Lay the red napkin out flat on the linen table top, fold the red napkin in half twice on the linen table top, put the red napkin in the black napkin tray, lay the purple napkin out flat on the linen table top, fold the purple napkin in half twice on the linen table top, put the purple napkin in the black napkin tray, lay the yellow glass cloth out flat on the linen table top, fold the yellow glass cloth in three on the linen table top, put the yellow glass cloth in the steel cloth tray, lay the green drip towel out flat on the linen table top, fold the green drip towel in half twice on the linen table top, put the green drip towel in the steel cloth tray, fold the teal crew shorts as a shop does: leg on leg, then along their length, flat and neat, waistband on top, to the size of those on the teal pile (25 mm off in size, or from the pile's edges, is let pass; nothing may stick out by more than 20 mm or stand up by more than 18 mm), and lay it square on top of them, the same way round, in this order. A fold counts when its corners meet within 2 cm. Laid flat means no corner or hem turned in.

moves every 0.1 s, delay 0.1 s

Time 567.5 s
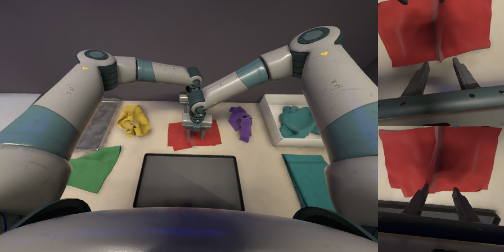C556 R508658341500600501600500490059e581547341 L503658377500600500400500496059e428563345

R528483496499522500506e530488491 L472483499500477500506
R531485495500522500500 L469485498500477500500
R532487496500523500505 L468487498500477500506
R531489496500523500500 L469489498500478500500
R529492497500523500506 L472492498500478500505e478493495
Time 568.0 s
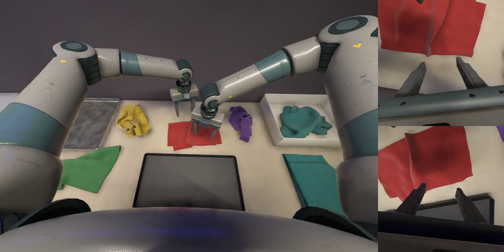C556 R519651340500600501592500460075e593541337 L492651377500600500406501465076e417557344

R525494497500523500500 L478494497499477500500
R520496498500522500503 L484496496499477500503
R516499499499522500500 L488498495499477500500
R513499502500523500503 L492499493500478500503
R511499504500523500500 L494499492500478501500
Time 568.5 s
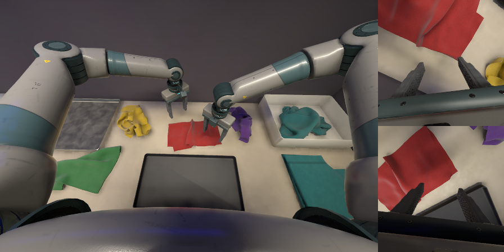C556 R530650340500600500572500430087e605542333 L482650376501600500425500434087e408556342

R510499507500523500503e508501496 L496499489500477501503
R510499509500522500500 L497499487500477500500
R509499512500523500503 L497499485500477500503e496499499
R508499514500523500500 L497499484500478500500
R507499516500523500503 L497499482500478500503
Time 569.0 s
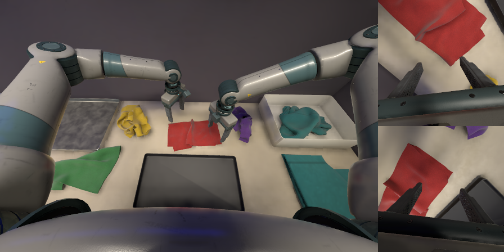C556 R534650343499600500548500412093e608542331 L481650372500600500448500415093e405556341

R507499518500522500500 L497499481500478500500
R506499519500522500503 L497499479500477500503
R505499521500522500500e498501501 L498499478499477500500
R504499521500522500500 L498499477499478500500
R502499519501519500500 L498499480499481500500
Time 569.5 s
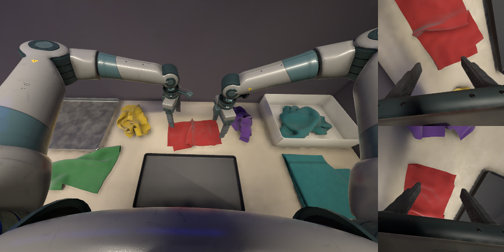C556 R537649351499600500518500402099e610543330 L480649364500600501478501403099e402555340

R501499515501515500500 L498499484500485500500
R500499509500509500500 L499499489500491500500
R500499504500505500504 L500499494500496500504
hold
L500499498500500500497
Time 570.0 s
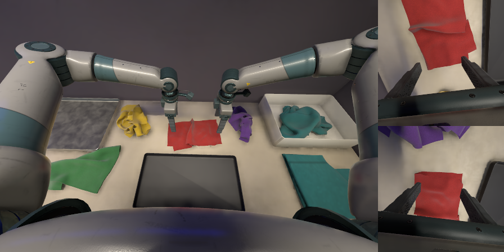C556 R537649357499600500498500400102e609543331 L479649358500600500497500400103e400555339

R500500499501500500497
hold
hold
R500499499
hold
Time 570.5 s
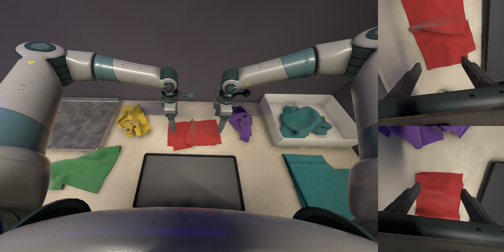C556 R537649357499600500497500400100e609543331 L479648358500600500497500400100e400555339

hold
R499507499 L500508497500497500500
R497518499499501499500 L501518495500495500500
R494533498 L501533491500490500500
R492542499500502499500 L501542489500487500500
R493542498500502500500 L501542489500486500500
R495536498500502500500 L501536492500487500500
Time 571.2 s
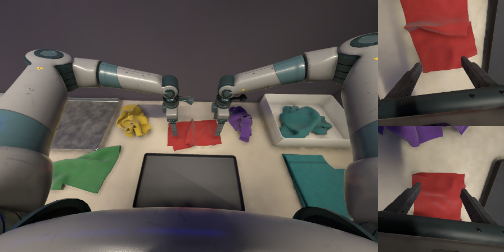C556 R536658357500600499496499400100e606549333 L480657356500600500507500400100e401561339

R498526498 L501526495500491500500
R499520498 L500519497
R499516499 L500515499
R500513500 L500514499
R500510499 L500511499
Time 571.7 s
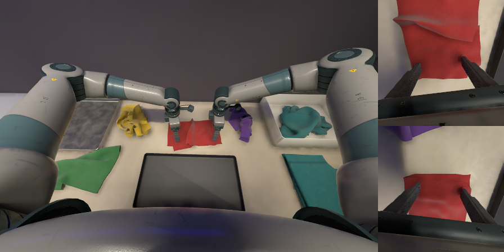C556 R534670357500600499494499400100e603557334 L480669354500600499519499402100e403570338

R500507499 L500508499
L500504499
hold
hold
L500501499500500500500
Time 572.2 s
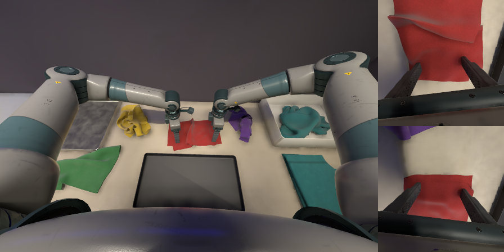C556 R534672357500600500494500400100e602559335 L480672355500600500519500402100e403572338

L499501499
R501502499 L497501500500501500500
R503502499 L495501501500503500500
R504502499500499500500 L492501503500505500500
R506502499500498500500 L490502503500506500500
R506502499 L488502503500506500500
R506501499500498500500 L488502503500506500500
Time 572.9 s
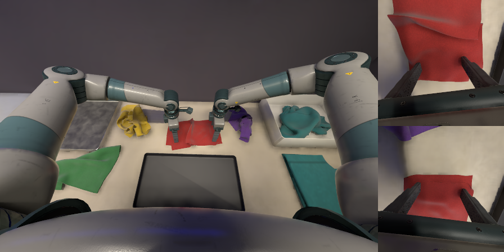C556 R535672357500600500495500400100e603559334 L478672356500600500514500401100e402572338

R506501499 L488501504500506500500
R506501499500498500500 L488501504500506500500
R506501499 L488501504500506501500
R505501499500498500500 L488501504500506501500
R506501499 L488501504500506500500
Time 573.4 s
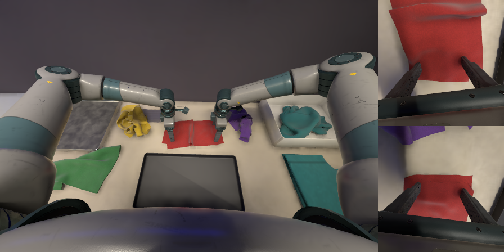C556 R537672357500600500498500400100e605559333 L474672357500600500506500400100e399571337

R506501499500498499500 L488501504500506500500
R506502499 L488501504500506500500
R505502499500498499500 L489501504500506500500
R505501499 L491501503500505500500
R504501499500499500500 L493501502
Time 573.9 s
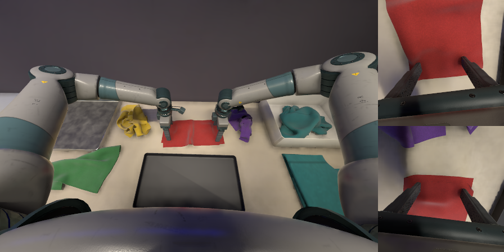C556 R539672358500600500500500400100e606559333 L470672359500600500497500400100e396570336

hold
hold
hold
hold
R501496499 L499496500
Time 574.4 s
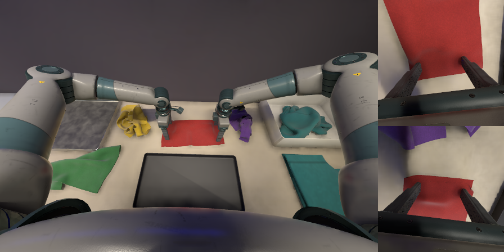C556 R540672358500600500501500400100e607558332 L468672360500600500495500400100e395569335

R501491499 L499490500
R501482499 L499481500
R500473499 L501472499e499482502
R501463499500501500500 L503463498
R501456499 L506456498500499501500
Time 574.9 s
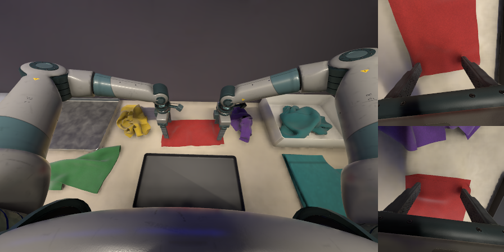C556 R540666357500600500501500400100e608556331 L468666359500600500495500400100e394567335

R504451499499502500500 L512451497500498500500
R505450499500502500500e508468494 L516450497500498500500
R505455499500502500500 L517456497500498500500e509476506
R504465498 L514466497
R502478498 L508478498
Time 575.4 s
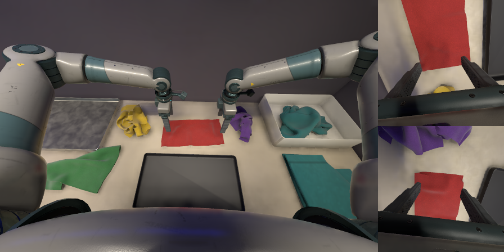C556 R542647357500600500498500400100e612543329 L473647359500600500497500400100e394555337

R501489499
hold
L500499499
hold
hold
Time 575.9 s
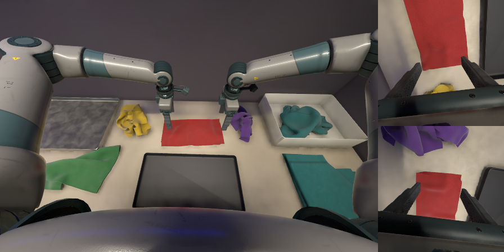C556 R542643357500600500498500400100e613539328 L475643359500600500498500400100e396551337

R492505501500501500503 L497505501500500500503
R484512505500501500492 L493512504500500500492
R471523510 L488522509
R462531514500500500487 L484529512500500500487
R457535517 L482534514
R457537517501500500490 L482535515500500500490e497520497
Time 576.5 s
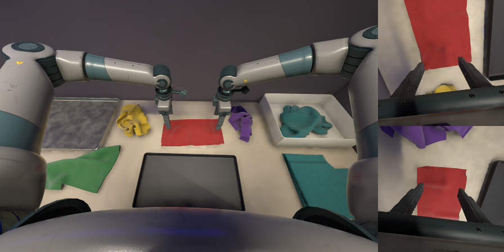C556 R535649360500600499497499400086e605544333 L472649362500600500498500400085e395555337

R462539515 L484537513
R468539512 L487537510
R479533507 L491532506
R490525504 L496525502
R497518501 L499518500
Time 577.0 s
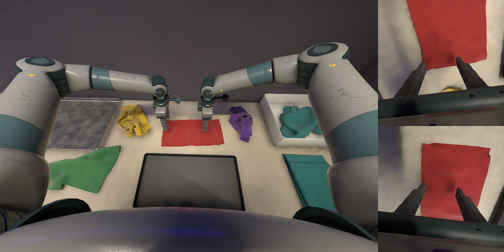C556 R520666366501600499497499400076e589557339 L466665366500600499498499400075e394564335

R500516499 L500516499
R500512499 L500512499
R501509499e495506501 L500510499
R500505499
R501503499500500500497
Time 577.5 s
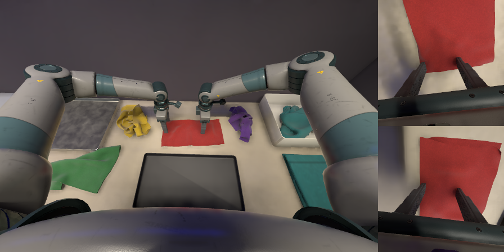C556 R519672367500600500497500400076e587561339 L465671367500600499498499400075e395569335

R501503499500500500509
hold
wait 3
L501500500500500500496
R501503499500501500497 L501500501500500500490
R501503500 L500500502500500500490
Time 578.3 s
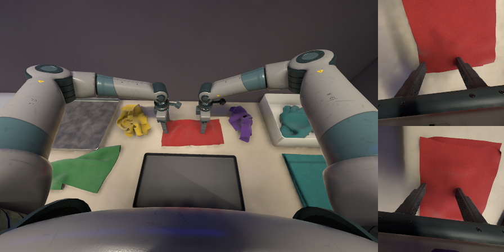C556 R519672367500600500497500400075e587561340 L465672367500600500497500400075e395569335

R501503500500500500497 L500500503500500500495
R501503500 L500501503
R501503500500500500497 L500501503500499500495
R501503501 L500500503
L500500503500500500495e504498502
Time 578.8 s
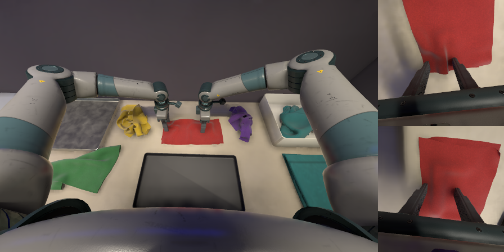C556 R519672368500600500497500400067e586561340 L465672369500600500498500400056e395569336

R501503501 L500501504
R501503501500500500497 L500501504500500500497
L500501503
L500501502
hold
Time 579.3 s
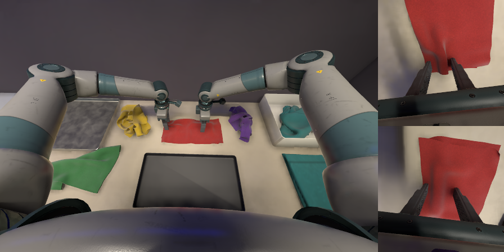C556 R519672368500600500497500400063e586561340 L465672370500600500498500400048e396568336

hold
hold
R502503499500500500505 L501501499500500500505
hold
L501501499500500500496
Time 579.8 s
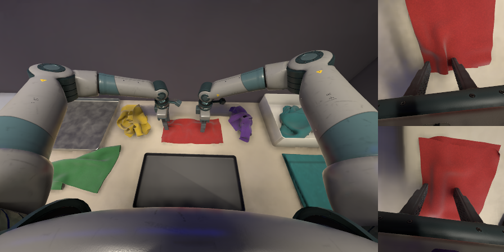C556 R519672369500600500497500400068e586561340 L465672371500600500498500400052e396568336

R501503499500500500497
hold
L500501498500500500505
R501503498500500500505 L500500497500500500513
R501503497 L500500495
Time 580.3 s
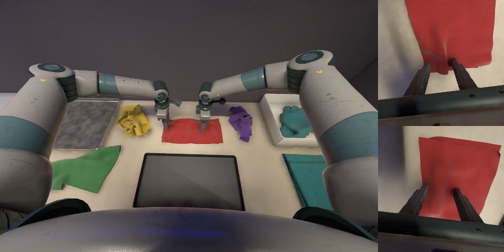C556 R519672369500600500497500400065e586561340 L465672371500600500498500400061e396568336

R501503496500500500507 L500500494500500500509
L500500493
R501503495 L500500492500500500505
L500500492
hold
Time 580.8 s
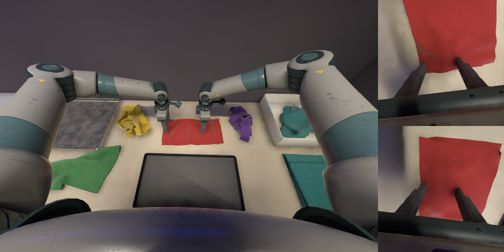C556 R519672368500600500497500400074e587561340 L465672368500600500498500400075e396568336

L500500496
R502503497500500499505
hold
R502503497500500500497
hold
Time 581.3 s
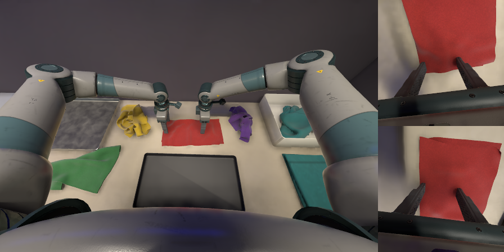C556 R519672367500600500497500400077e586561340 L465672367500600500498500400075e395568335

hold
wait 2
R502497498 L501495498
R503491498500500499505 L501488498
R504481498500499500500 L501479498500499500500
R505472499500498500495 L501473497500497500497
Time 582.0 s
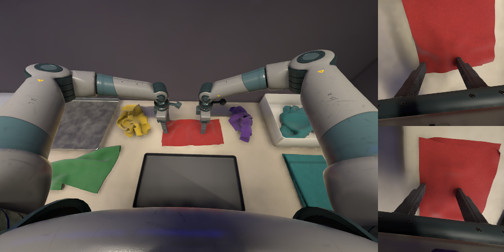C556 R519671367500600500497500400079e587560339 L465671367500600500498500400076e395568335

R506471498500494500497 L500476496500491500500
R507475497500490500500 L500482495500485500500
R507479497500486500500 L500488494500480500500
R507480497500485500500 L500490494500477500497e499496500
R507481496500484500500 L501491492500477500507
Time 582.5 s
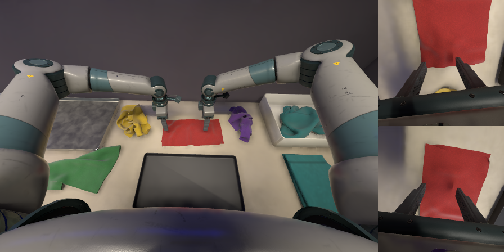C556 R521661367500600500506500400076e591554339 L465663366500600500512500401073e392564335

R508482495500484500500 L501491491500476500500
R508483493500484500504 L501491490500477500500
R508484492500485500500 L501492490500477500497
R508485492500485500497 L501493489500477500500
R508486491500485500500e507488497 L501494487500476500500
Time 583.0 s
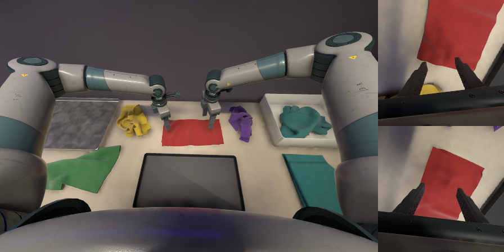C556 R524654365500600500529500404080e596549337 L466659363500600500544500410066e391563334

R508487490500484499500 L502494486500476500500
R508486489500484499500 L502494485500477500496
R508487488500484500500 L501495484500477500500
R509488487499485500500 L501496484500477500500
R510490487499485500505 L501496483500477500500e498501499
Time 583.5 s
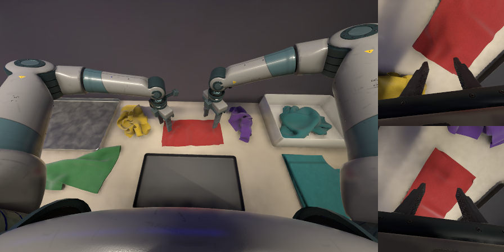C556 R528649361500600501550500413077e600544335 L466658357500600500572500430063e389564333

R510490486500485500500 L502496482500477500497
R510491485500484500497 L502497481500477500500
R510492484500484500500 L502497479499476500500
R510493484500484500500 L503498479499476500500
R510494483500485500500 L503498478500477500496
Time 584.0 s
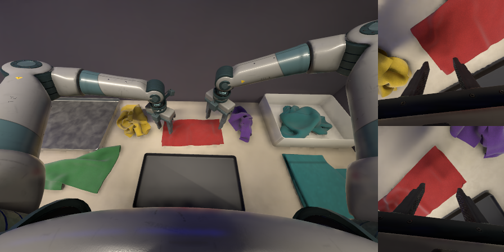C556 R532645356500600500568500426079e605541333 L467656350500600500591500458060e387564332

R511495483500485500500 L503498477500477500500
R511497482500485499500 L502498477500477500500
R510498484499487499500 L502498479500480500500
R508499487499490500504 L501499483500485500500e500503499
R504499491500494500500 L501499489500491500500
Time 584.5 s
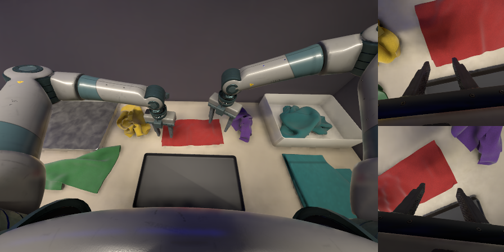C556 R536644349500600501582500443079e610539330 L468655341500600500599500490056e386567331

R502499495500497500500
hold
hold
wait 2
R500499499500500500503
hold
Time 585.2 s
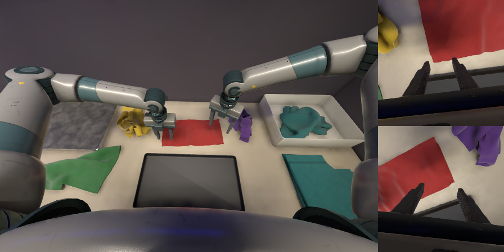C556 R537644347500600500585500447083e611540329 L468656339500600500600500498056e386567331

R500499499500500500496
hold
hold
L501510497500500500503
L502521494500500500497
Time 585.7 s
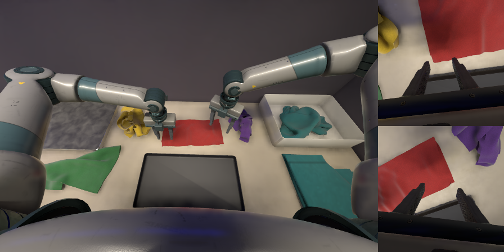C556 R537644347500600500585500447080e611539329 L468656339500600500600500497056e386567331

L503535492
L503541491
L503537493
L501528496
L501518498
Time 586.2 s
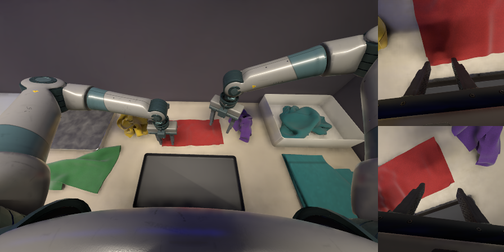C556 R537644347500600500585500447080e611539329 L469668337499600500600501498053e388576330

L500511499
hold
R500500499
hold
hold
